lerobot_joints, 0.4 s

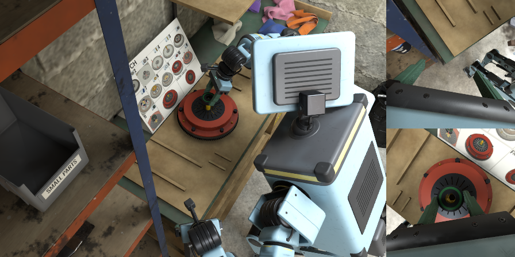R joints 130 35 -76 107 -90 83 -155, 532 -77 149, 27 31 -91, 76 -66 0, 56. L joints 150 115 -79 138 119 -93 -15, 289 398 154, 33 -35 -88, -72 -70 0, 110. Torso joints 301. Base. Camera 89 724 1237, 31 -48 -82, -84 -55 0
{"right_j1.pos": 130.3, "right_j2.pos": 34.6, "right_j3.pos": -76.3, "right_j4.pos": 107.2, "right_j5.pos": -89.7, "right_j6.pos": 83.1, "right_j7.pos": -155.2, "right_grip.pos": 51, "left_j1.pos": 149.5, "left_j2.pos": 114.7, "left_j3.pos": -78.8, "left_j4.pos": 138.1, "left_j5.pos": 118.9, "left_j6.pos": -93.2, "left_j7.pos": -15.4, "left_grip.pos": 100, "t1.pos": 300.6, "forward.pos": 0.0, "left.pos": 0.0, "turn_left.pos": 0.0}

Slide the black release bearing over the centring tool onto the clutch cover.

{"right_j1.pos": 130.0, "right_j2.pos": 35.1, "right_j3.pos": -76.4, "right_j4.pos": 107.2, "right_j5.pos": -90.0, "right_j6.pos": 82.9, "right_j7.pos": -155.7, "right_grip.pos": 41, "left_j1.pos": 149.5, "left_j2.pos": 114.7, "left_j3.pos": -78.8, "left_j4.pos": 138.1, "left_j5.pos": 118.9, "left_j6.pos": -93.2, "left_j7.pos": -15.4, "left_grip.pos": 100, "t1.pos": 300.6, "forward.pos": 0.0, "left.pos": 0.0, "turn_left.pos": 0.0}
